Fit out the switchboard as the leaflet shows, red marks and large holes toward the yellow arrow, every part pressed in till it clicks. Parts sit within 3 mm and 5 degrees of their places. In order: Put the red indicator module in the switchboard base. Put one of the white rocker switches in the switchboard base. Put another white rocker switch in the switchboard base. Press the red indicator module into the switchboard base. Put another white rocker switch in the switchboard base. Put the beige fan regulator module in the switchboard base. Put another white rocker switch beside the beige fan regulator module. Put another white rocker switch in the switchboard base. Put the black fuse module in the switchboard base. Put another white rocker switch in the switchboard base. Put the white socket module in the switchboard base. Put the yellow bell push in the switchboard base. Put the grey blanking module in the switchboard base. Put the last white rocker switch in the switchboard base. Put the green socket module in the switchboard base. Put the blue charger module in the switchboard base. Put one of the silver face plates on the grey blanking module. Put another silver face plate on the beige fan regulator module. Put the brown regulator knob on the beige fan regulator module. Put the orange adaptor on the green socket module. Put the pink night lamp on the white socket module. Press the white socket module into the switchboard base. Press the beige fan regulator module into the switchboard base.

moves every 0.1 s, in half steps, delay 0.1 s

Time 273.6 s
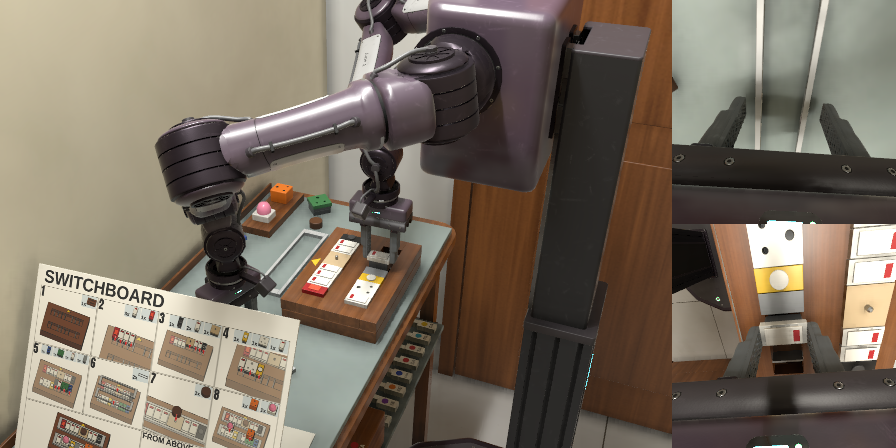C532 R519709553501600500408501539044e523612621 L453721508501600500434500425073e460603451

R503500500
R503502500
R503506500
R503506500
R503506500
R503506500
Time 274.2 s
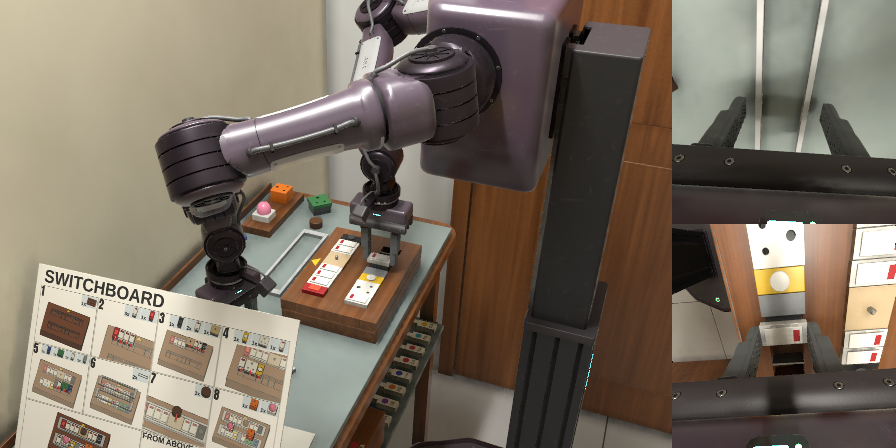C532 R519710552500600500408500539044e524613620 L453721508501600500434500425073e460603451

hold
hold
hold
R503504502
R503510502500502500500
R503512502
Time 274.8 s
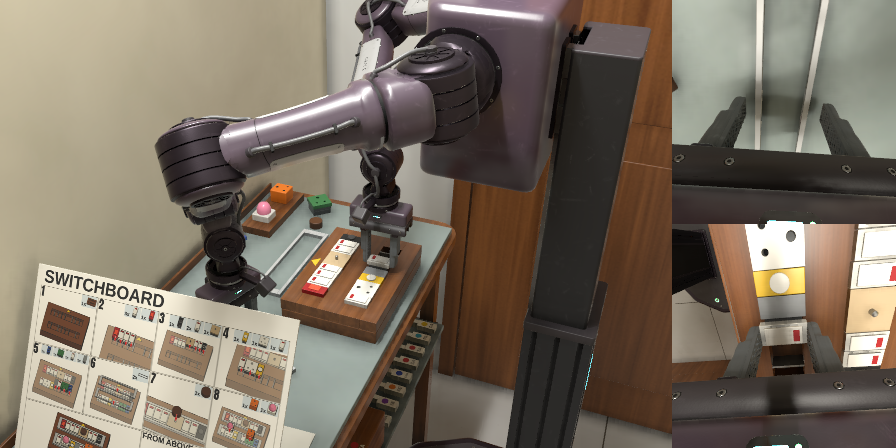C532 R519711552500600500408500539044e524614620 L453721508501600500434500425073e460603451

R503514502
R503512502501500498500
R503510502
R503512502
R503514502
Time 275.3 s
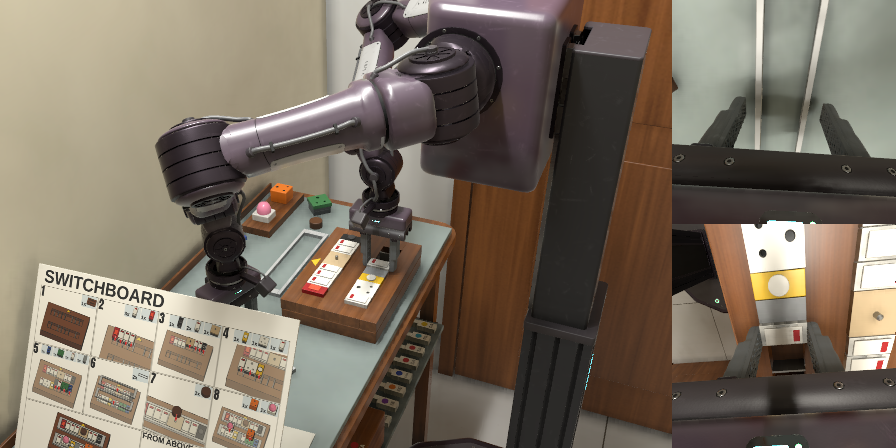C532 R519714552501600500408501540044e524615620 L453721507501600500434501425073e460603451

R503514502
R503512502
R503516502
R503518502
hold
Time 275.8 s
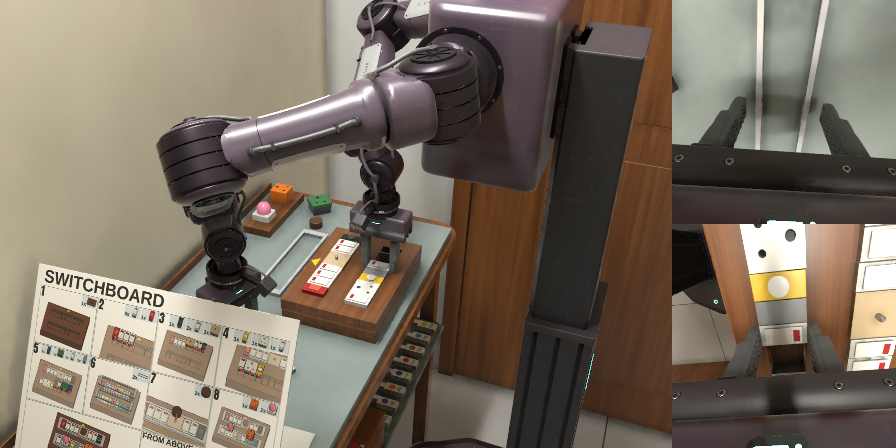C532 R519714552500600500408500540044e524615620 L453721508500600500434500425073e460603451

R503520502
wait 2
R502516504
R502510504
R502508504
R502504504
R502502504
R502500504
R502498504
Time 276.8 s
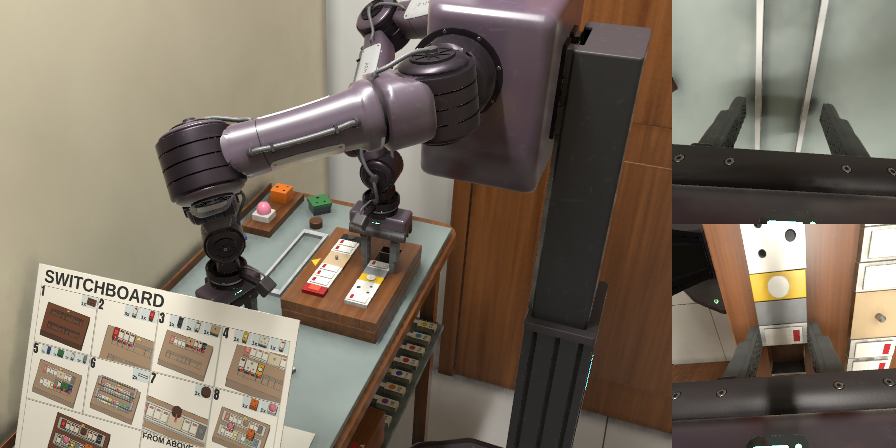C532 R519714552501600500408501540044e524615620 L453721507501600500434501425073e460603451

hold
R502496504
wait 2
R502500504502500501515
R502500504502500501510
R502502504
hold
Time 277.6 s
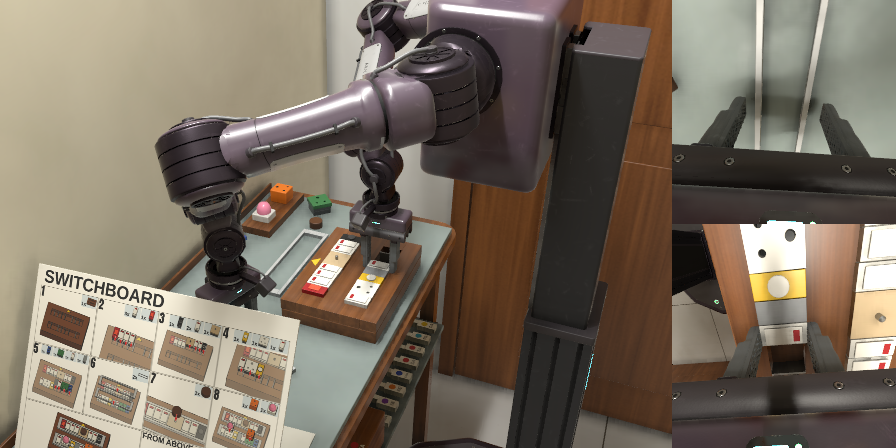C532 R519714553501600500408500540054e525615620 L453721507501600500434500425073e460603451

R502500501
R503496500
R503484500
R500472503500502500500
R495468524500508500500e510470524
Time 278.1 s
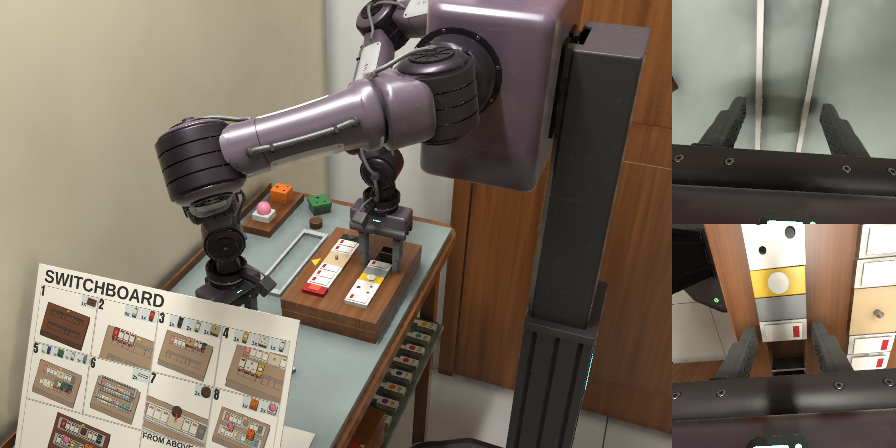C532 R519711553501600500408500540054e524614621 L453721508501600500434500425073e460603451

R489468546499514502504
R477478570499520502500
R470490587499524502500
R468498590500526500500
R466502589500528500500
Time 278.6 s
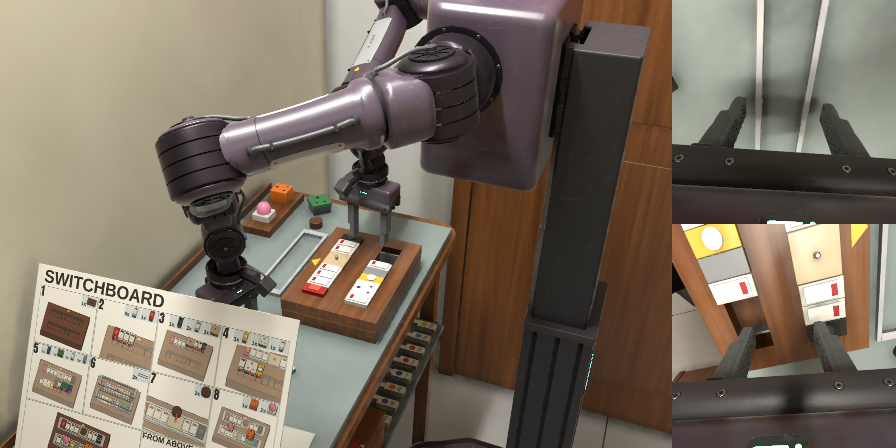C532 R512707572500600500418500557058e537605634 L453721508501600500434500425073e460603451

R466504586500526500500
R464504585500526500500
R464504588500526500500e530482519
R465504590500526500504
R466502589500526500500
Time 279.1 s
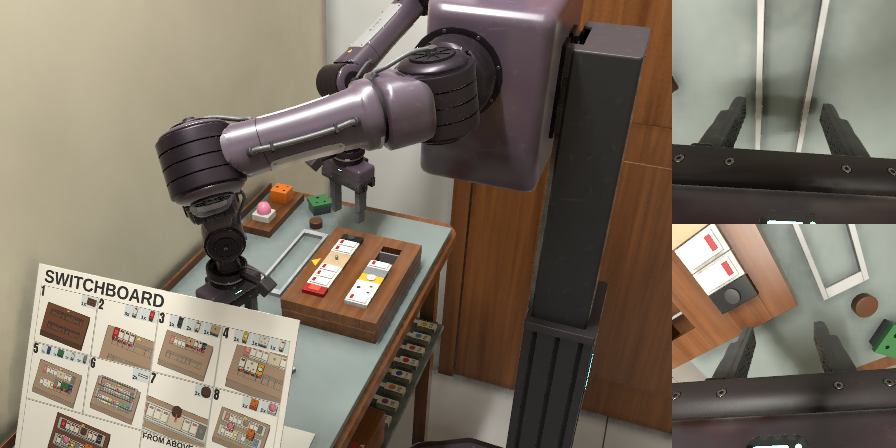C532 R502708596500600499435501576058e548601641 L453721508501600500434500425073e460603451

R466500586502528501500
R463502586502528501500
R461506585500526500505
R463518582500526500500
R465530576500524500497e478512489
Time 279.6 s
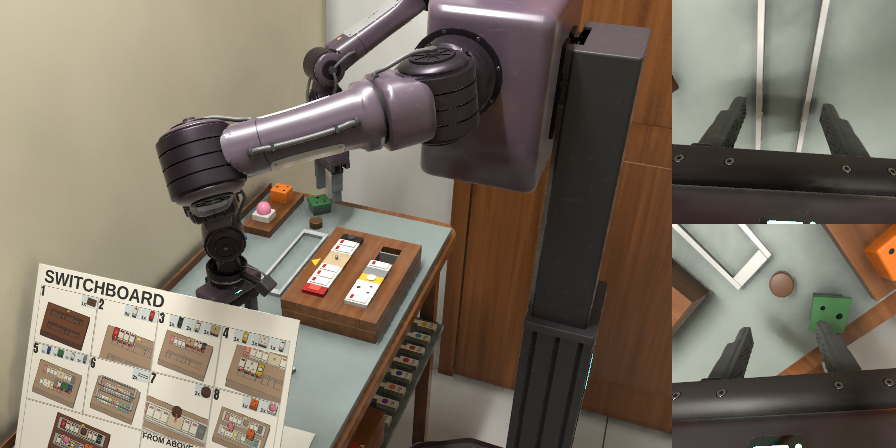C532 R492710620500600499456501590063e551601642 L453721508500600500434500425073e460603451

R476534554502516501500
R488526531502510501500
R497514510
hold
hold
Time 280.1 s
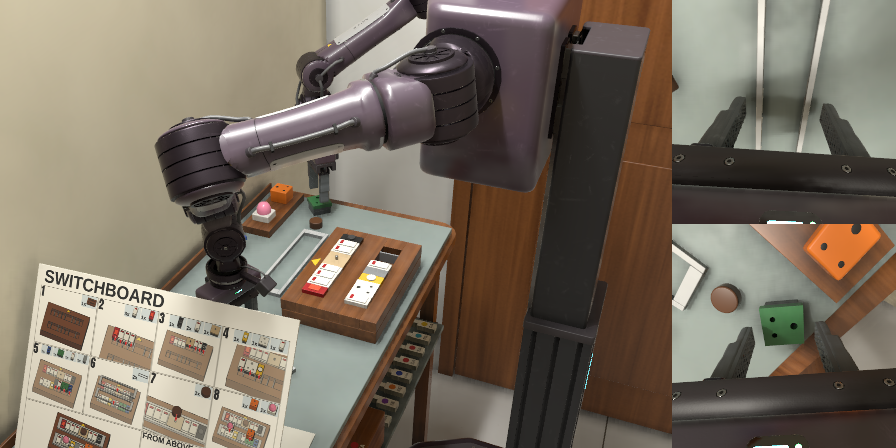C532 R488716629500600499464501593060e548604640 L453721508500600500434500425073e460603451

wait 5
R502498497
hold
R502498497
hold
hold
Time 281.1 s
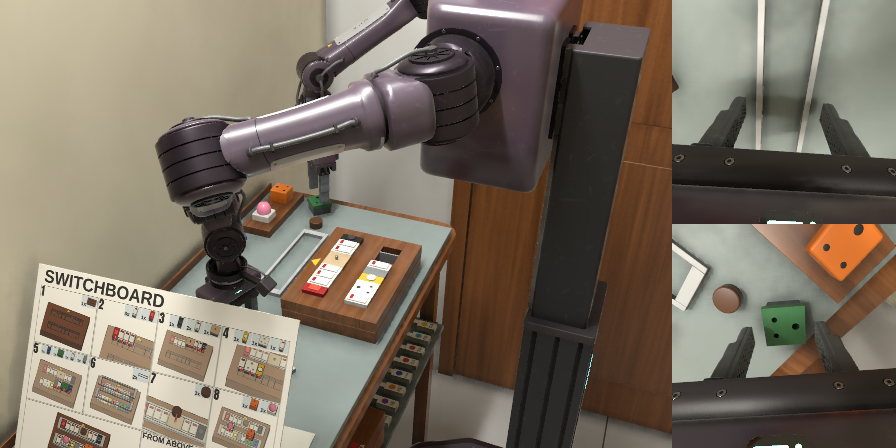C532 R488716628500600500464500593060e548604641 L453721508501600500434500425073e460603451

R503504500
R503512500500502500500
R503516500
R503516500
R502514501502500501500
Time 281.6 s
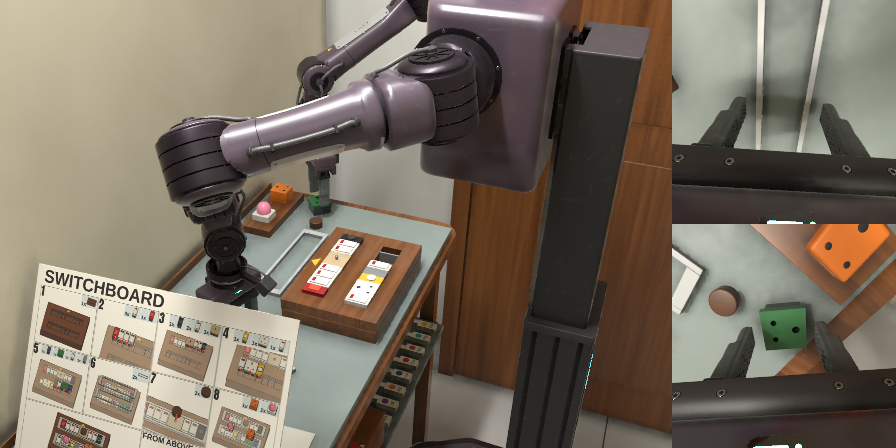C532 R488720629500600500465500594060e547606640 L453721508501600500434500425073e460603451

R500512500
R501508498
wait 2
R503498500500500500460
R503498500500500500460
R503498500500500500460
hold
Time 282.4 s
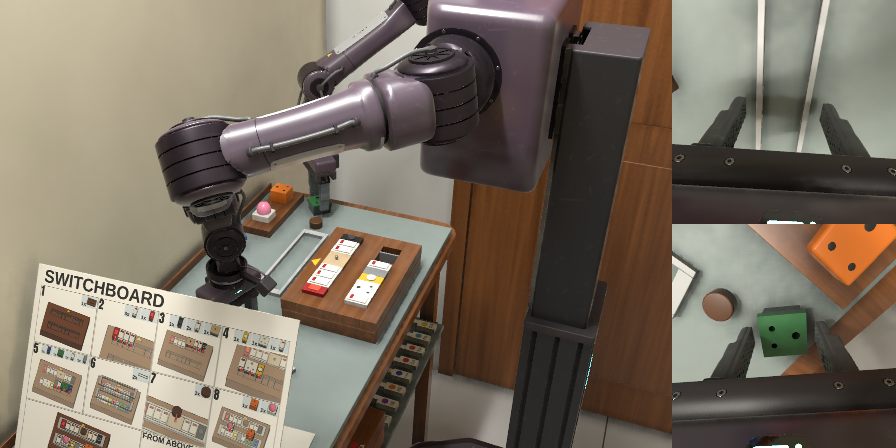C532 R488722629500600500465500594060e547607639 L453721508501600500434500425073e460603451

R501498498
R501498498500500500460
R501498498500500500490
R501498498500500500490
R501498498500500500490
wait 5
R504474498
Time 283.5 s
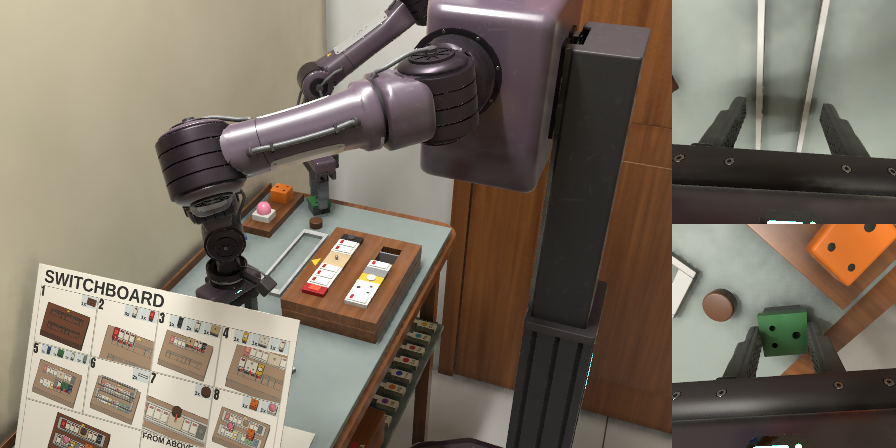C532 R488722629500600500465500594045e546607639 L453721508501600500434500425073e460603451

R506450492500498500500
R516440464500490500500
R529442439500482500500e513470509
R535446427500476500500
R540452423500474500500
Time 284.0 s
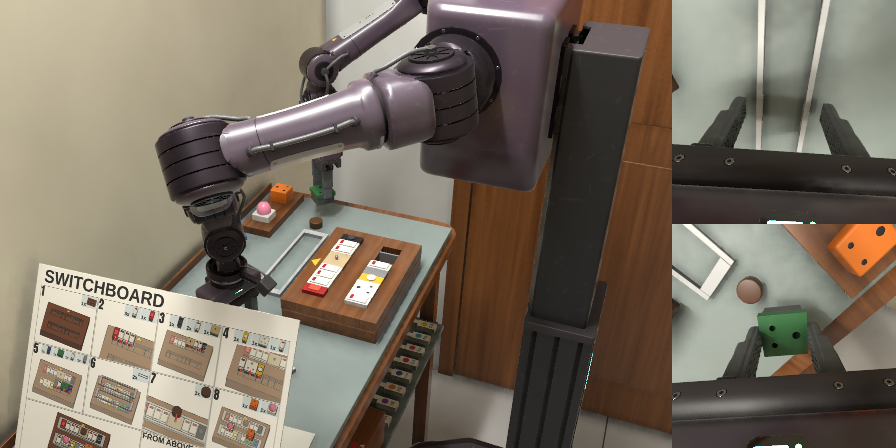C532 R492709620500600500456500590045e552599643 L453721508501600500434500425073e460602451

R542470417500474500500
R544488414500472500500
R547498411500470500500e477504491
R548498412500470497500
R547498413498470499500
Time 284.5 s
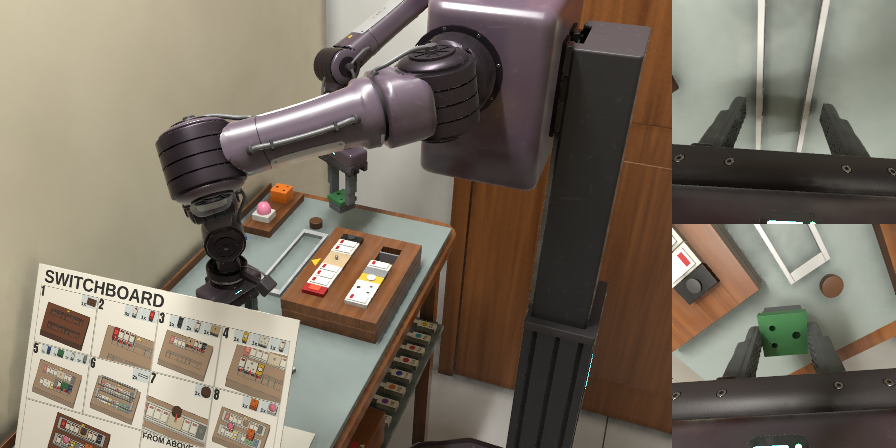C532 R504704597499600500434499575045e549599642 L453721508501600500434500425073e460603451

R547500413500470500500
R544498414500472500500
R544498414500472500500
R543500415498470499500e442516464
R543502420498470499500
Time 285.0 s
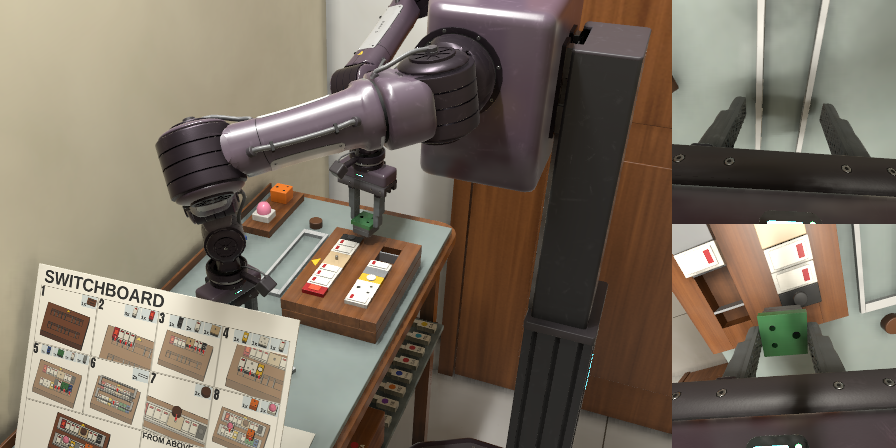C532 R516703573500600500416500554045e537604635 L453721508501600500434500425073e460603451

R535508434500476500500
R526512450500482500500
R513508475
hold
R502500501
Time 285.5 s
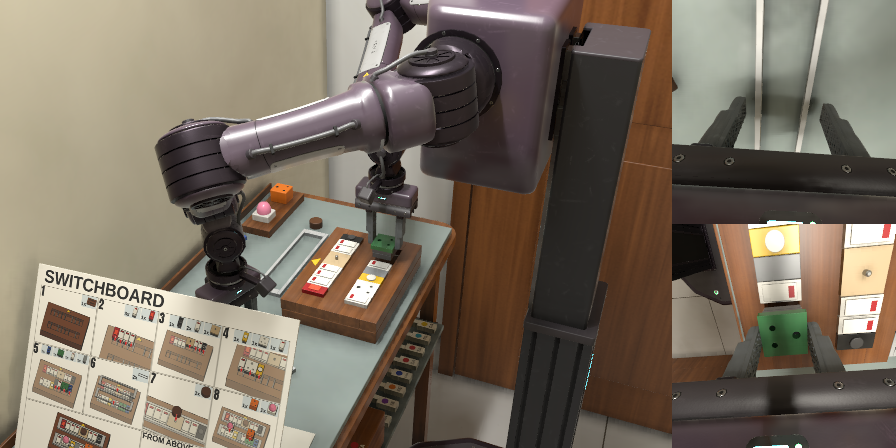C532 R522706560500600500408500539045e529609628 L453721507501600500434500425073e460603451

hold
hold
R503498500
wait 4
R502500501
hold
R503500502
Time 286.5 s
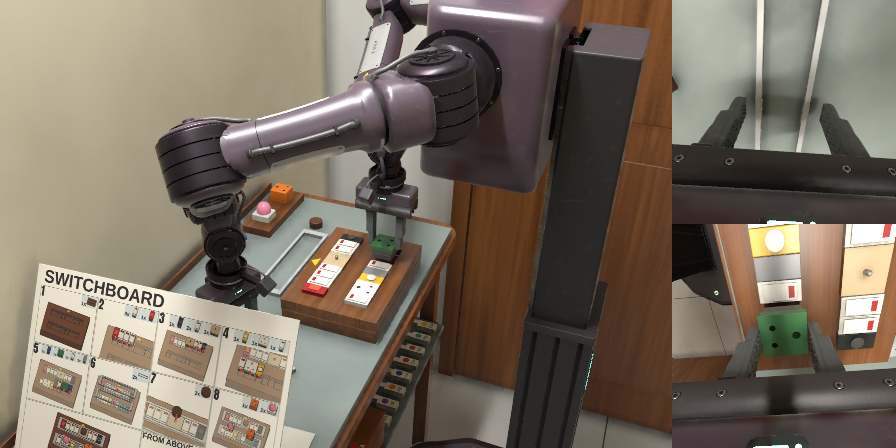C532 R522706560500600500408500539045e529609628 L453721508501600500434500425073e460603451

hold
hold
hold
R503502500
R504506498
R504512498
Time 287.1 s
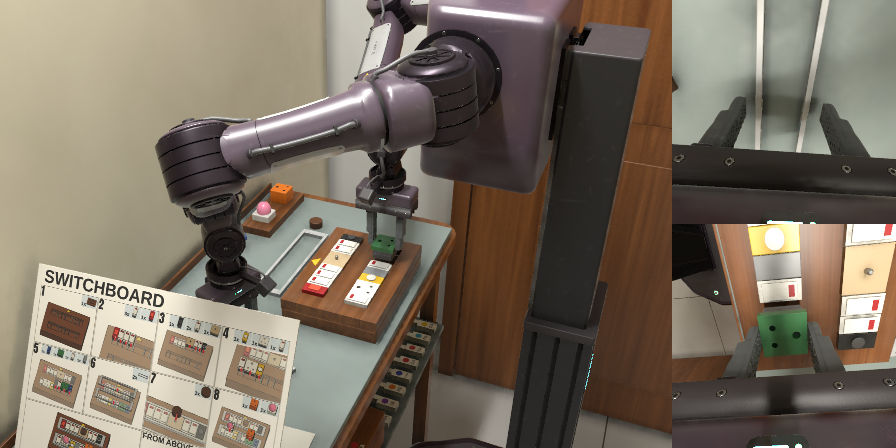C532 R522707560500600500408500539045e530609628 L453721508501600500434500425073e460603451

R503516500
R503510500
R503502500
hold
hold
R502502501
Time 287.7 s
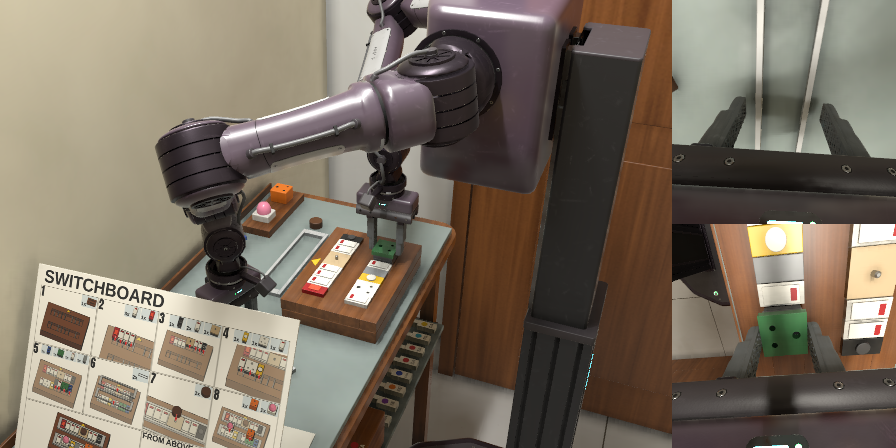C532 R523709560500600500408500539045e530610628 L453721508501600500434500425073e460603451

R500504500500500497500
R503504500
R503504500
R503506500
R502506501
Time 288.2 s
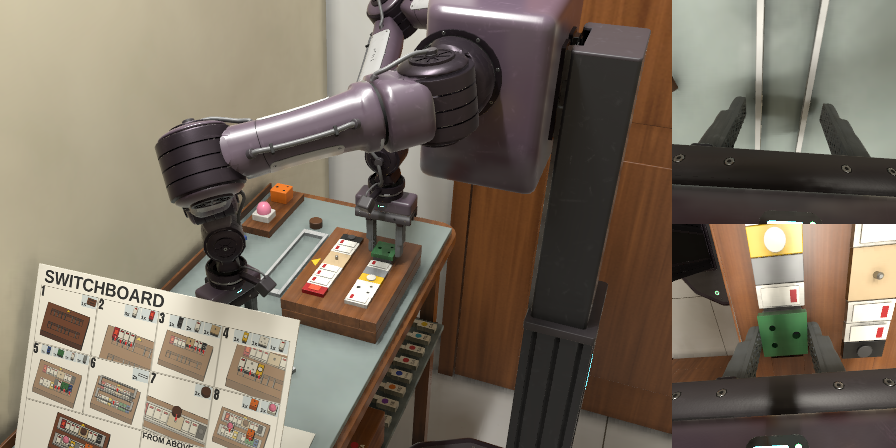C532 R522710560502600500408502539045e530611627 L453721508501600500434500425073e460603451

hold
hold
hold
R503504500500498503500
R503510500
R503512500
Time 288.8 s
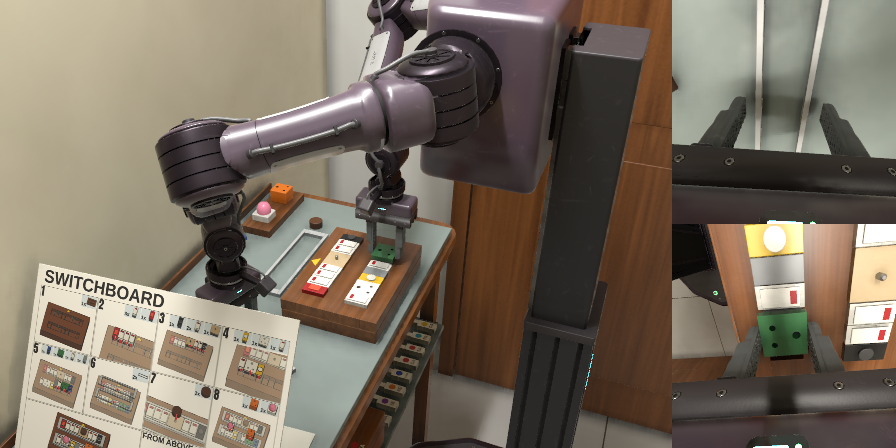C532 R522712560500600500408500538045e530612627 L453721508501600500434500425073e460603451

R503512500
R503512500
R502510501
R503510500
R503512500
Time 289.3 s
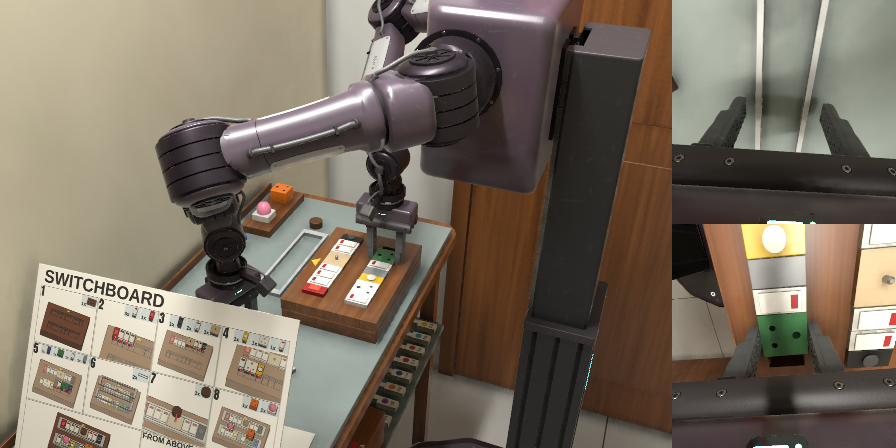C532 R522714560500600500408500538045e530613627 L453721508500600500434500425073e460603451

R503516500
R503520500
hold
hold
hold
R503514500
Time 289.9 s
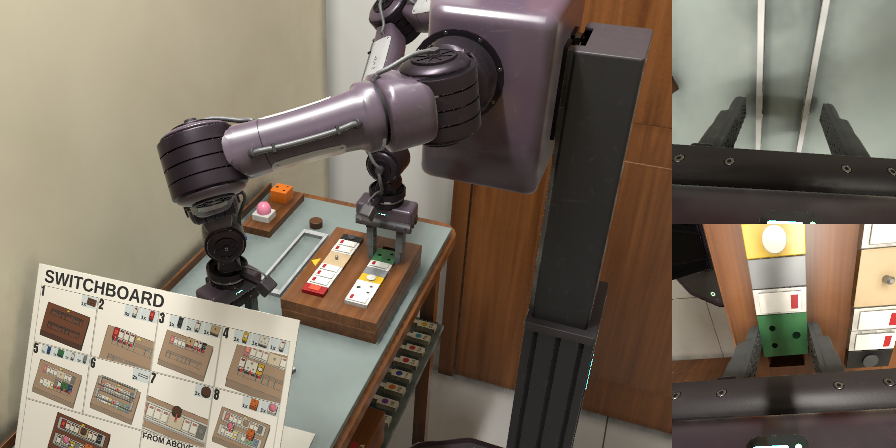C532 R522714560500600500408500538045e530614627 L453721508501600500434500425073e460603451

R503510500
R503506500
R503502500
R503498500
hold
R503496500
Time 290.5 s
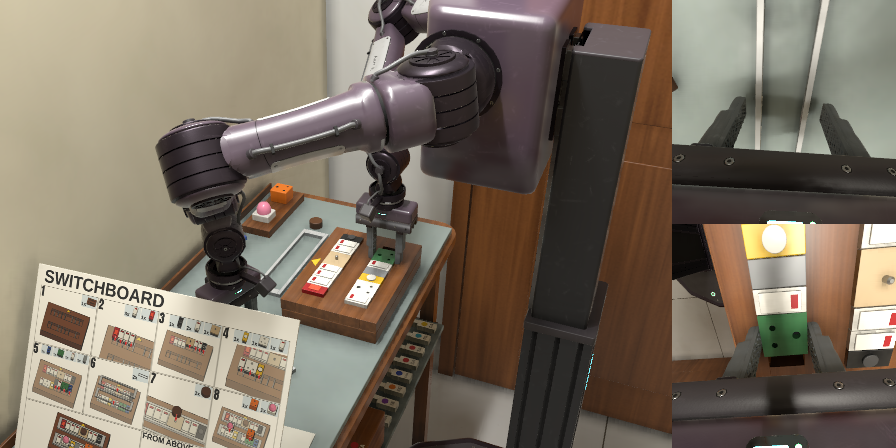C532 R522714560500600500408500538045e530614627 L453721508501600500434500425073e460603451

hold
hold
R503498500500500500514
R503498500500500500510
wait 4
R503488500e496488499
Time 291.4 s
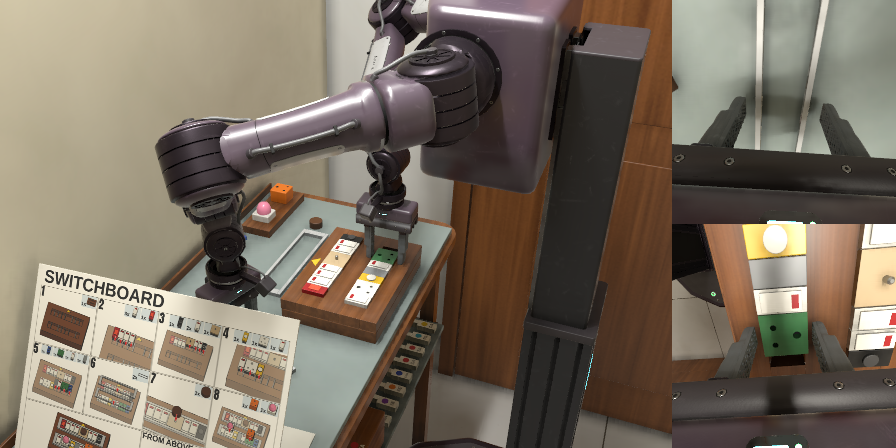C532 R522714560500600500408500538055e530614627 L453721508501600500434500425073e460603451

R499474502
R484466508500504500500
R464464519500508500500
R439472530500510500500
R423484536500512500504
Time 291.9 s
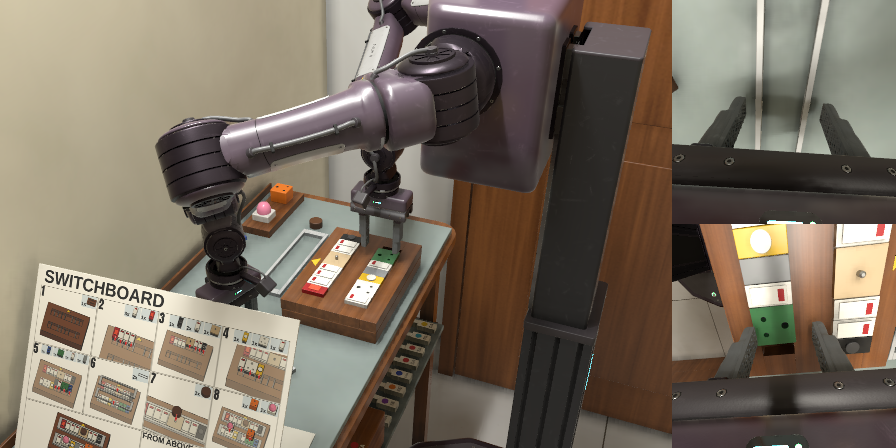C532 R517707563500600500409500542055e531607629 L453721508501600500434500425073e460603451

R413492539500512500500e496478502
R412498538500512500500
R413500536500512500500
R413502536499512502500
R411502535499512502500e477492481
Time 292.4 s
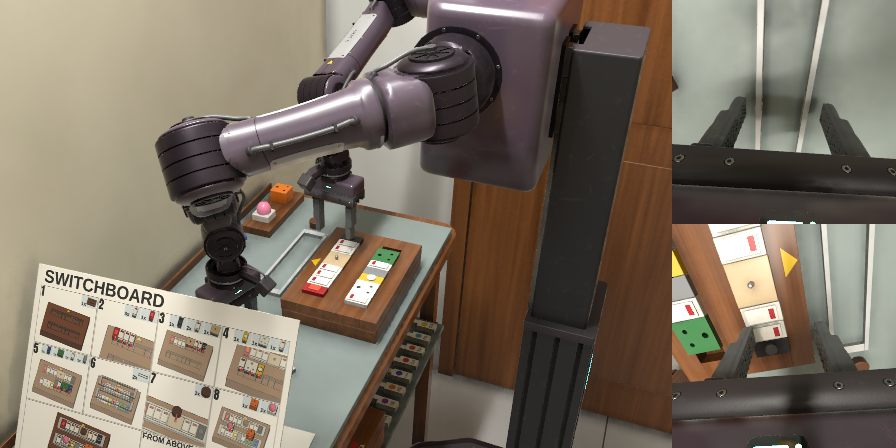C532 R492706573501600500415501552059e528604628 L453721508501600500434500425073e460603451

R411502535500512500500
R412500538502512501500
R414502537502512501504
R414502537502512501500
R416502536500512503500
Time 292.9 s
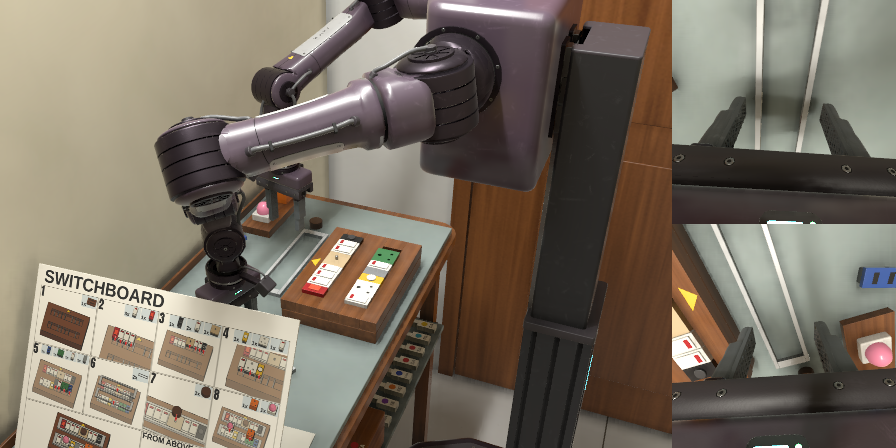C532 R468707583501600500421501562059e520604620 L453721508501600500434500425073e460603451

R426510531499510502500
R440522526499508502500
R448530522502506501497
R453532521502506501500
R469526512
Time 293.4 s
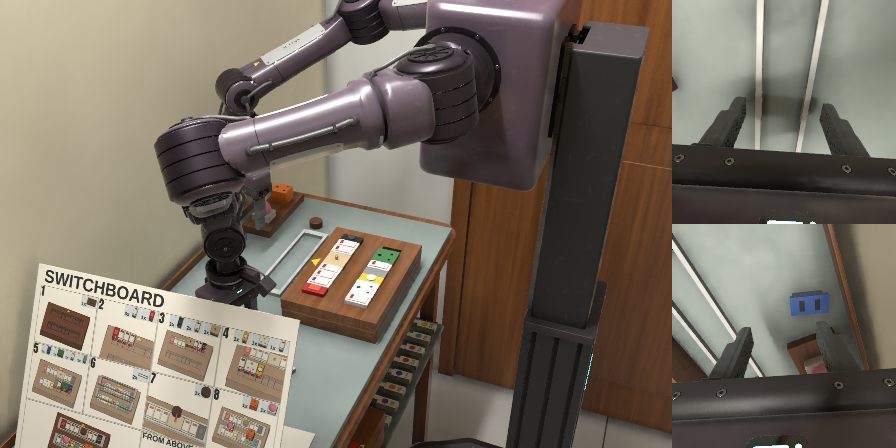C532 R449712591501600499427501568063e512609605 L453721508501600500434500425073e460603451

R488518506
R500508503
hold
hold
hold
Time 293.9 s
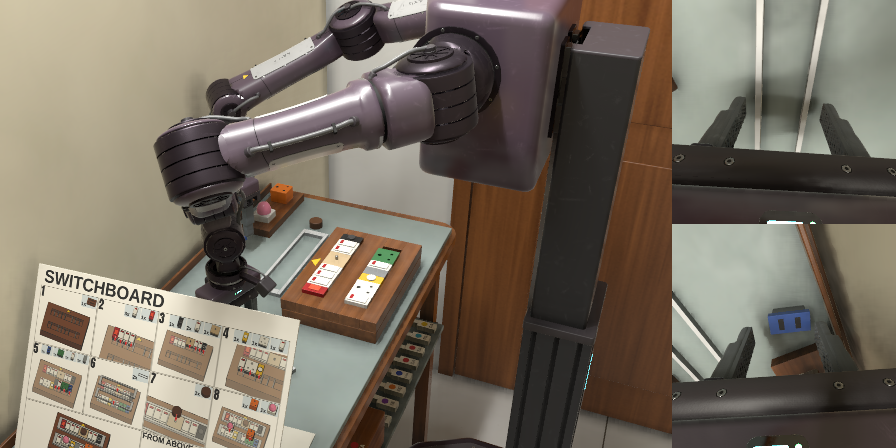C532 R445716592500600500427500569060e511611601 L453721508501600500434500425073e460603451

hold
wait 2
R506498502
hold
R507498500
hold
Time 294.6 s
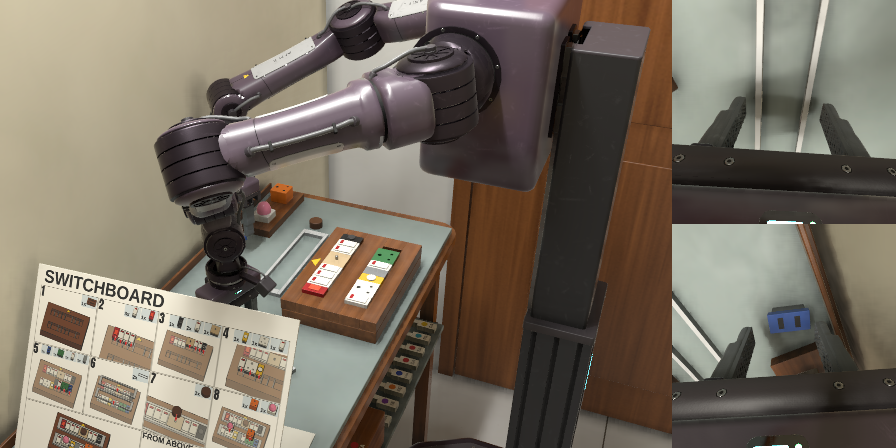C532 R446716592500600500427500569060e511611602 L453721508501600500434500425073e460603451

hold
R502504501500498500500
R500512500500496500500
R500516500500496500500
R500516500502496501500
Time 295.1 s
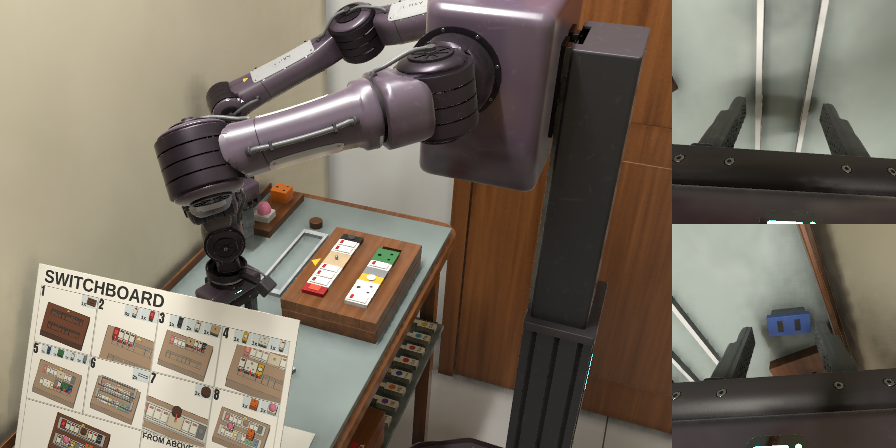C532 R445718592500600500426500567060e510613598 L453721508501600500434500425073e460603451

R500516500
R503512500
R504506501
hold
hold
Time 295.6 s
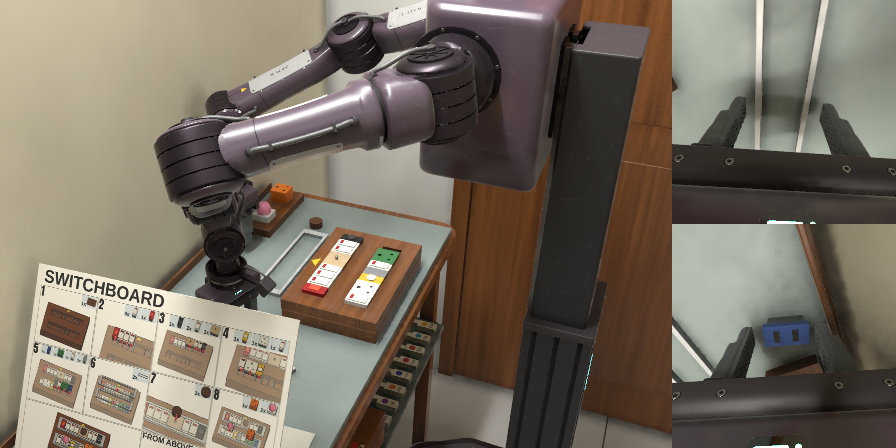C532 R444722592500600500425500566060e510615594 L453721508501600500434500425073e460603451

R507498500500500500460
R507498500500500500460
R506496499500500500460
hold
R507496500499500502460
R507498500499500502460
R506498502500500500490
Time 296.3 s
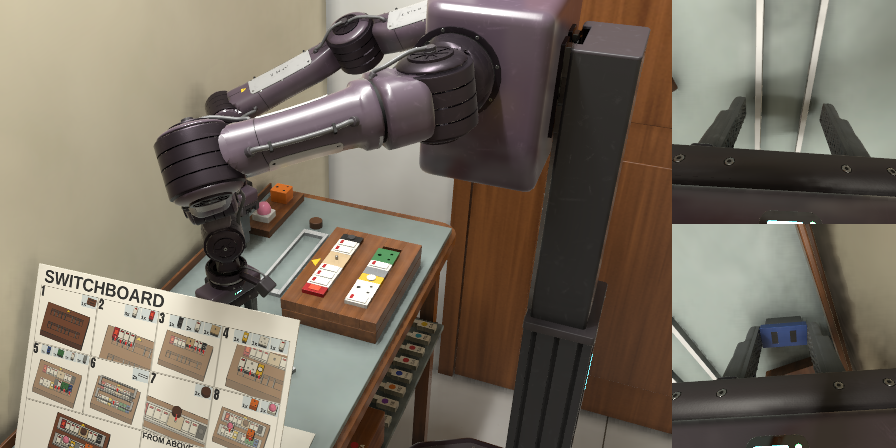C532 R444721592500600500425500566044e510615595 L453721507501600500434501425073e460603451

R506498502500500500490
R506498499500500500490
hold
hold
hold
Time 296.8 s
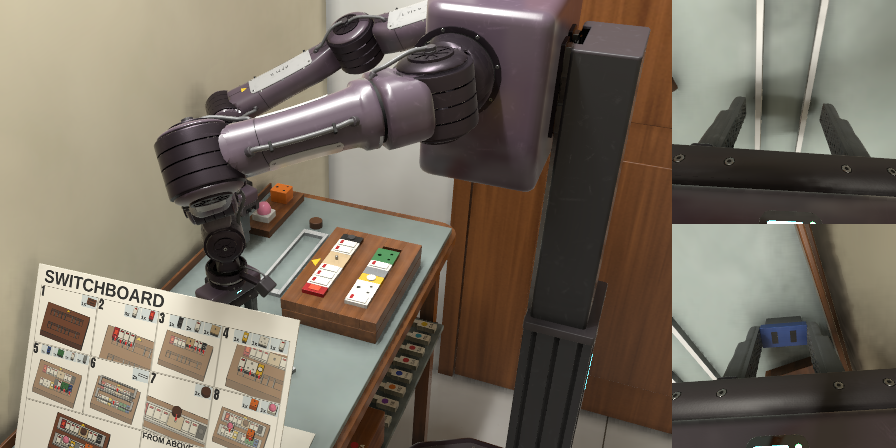C532 R444722592500600500425500566044e510615594 L453721508501600500434500425073e460603451

hold
hold
hold
R509498501
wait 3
R511478498
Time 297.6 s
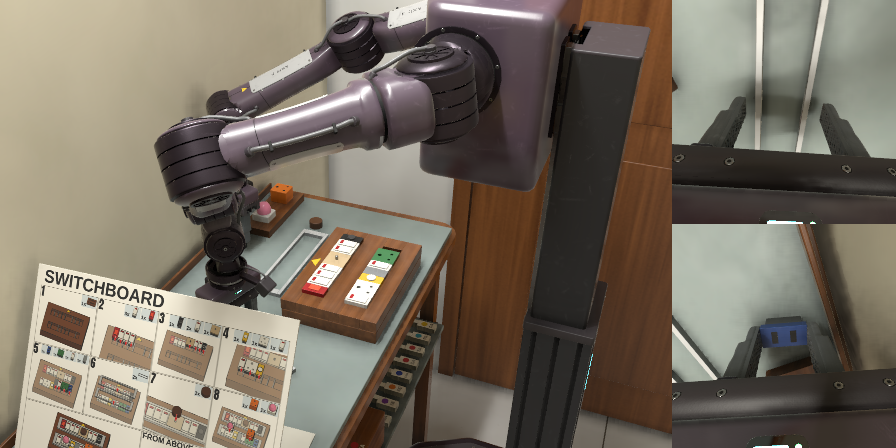C532 R444721592500600500425500566044e510615595 L453721508501600500434500425073e460603451

R518456496
R539442494500496500500
R559440486500494500500
R573442481498492499500
R580452478498492499500e533468560
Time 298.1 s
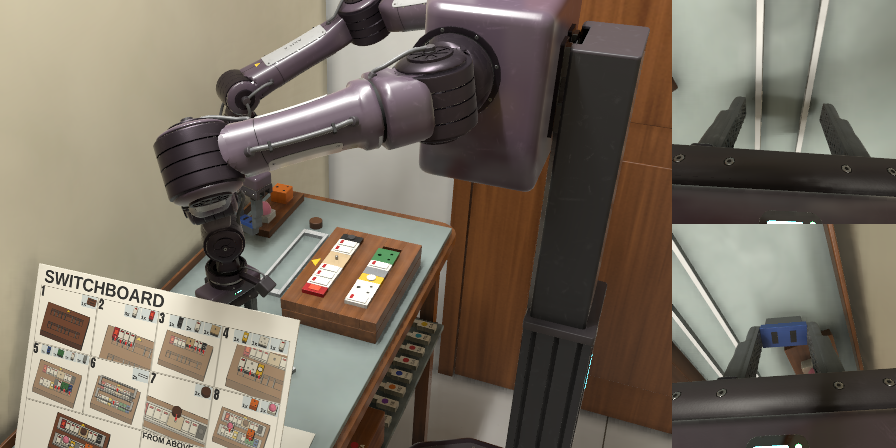C532 R455708589499600500423499563044e517606615 L453721508501600500434500425073e460603451

R586472476498492499500
R595490474500490497500
R596496473501488498500
R594498471500490500500
R595498470498490499500
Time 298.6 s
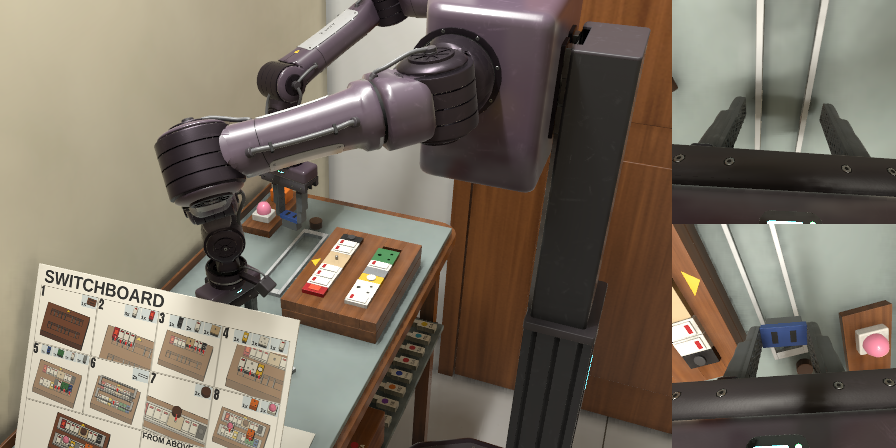C532 R480704581499600500417499556044e528603628 L453721508501600500434500425073e460603451

R597498471498490499500e528500523
R596498473500488500500
R592498475500488500500
R595500474501490498500
R597500474501490498500
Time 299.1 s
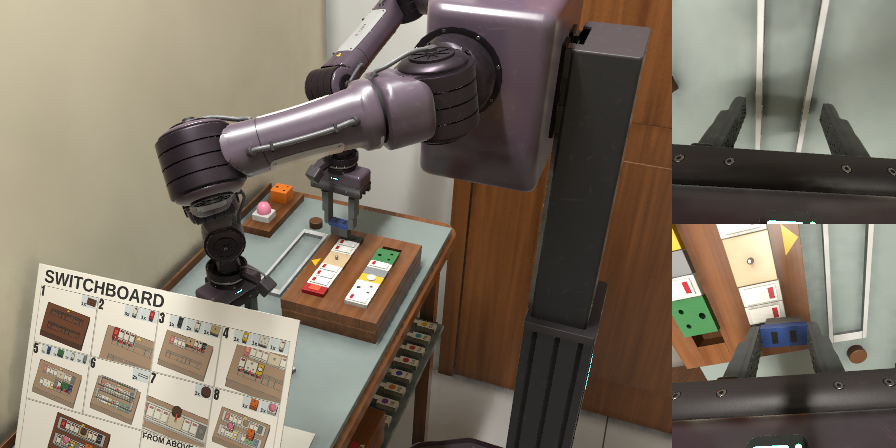C532 R505704574500600500412499547044e536605634 L453721508501600500434500425073e460603451

R595500474498490499500e517508510
R591504476498490499500
R571508480500492500500
R549510483500494500500
R526508491498496499500
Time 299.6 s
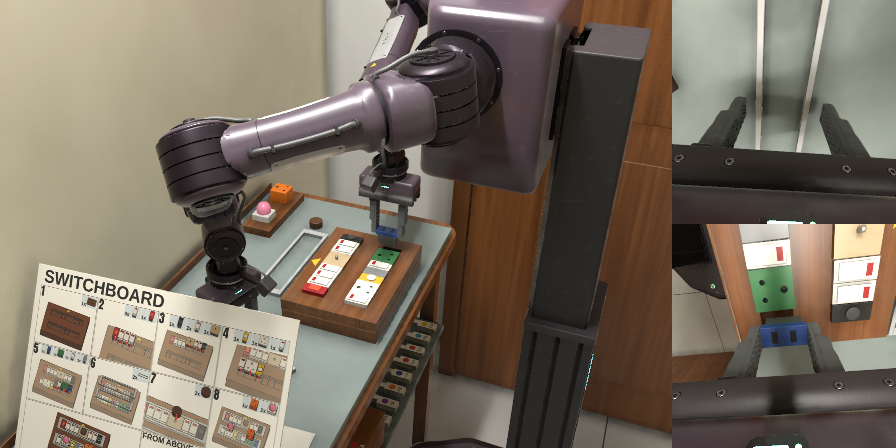C532 R526705568500600500408500540044e539608635 L453721508500600500434500425073e460603451

hold
R503500500
hold
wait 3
R497500498
hold
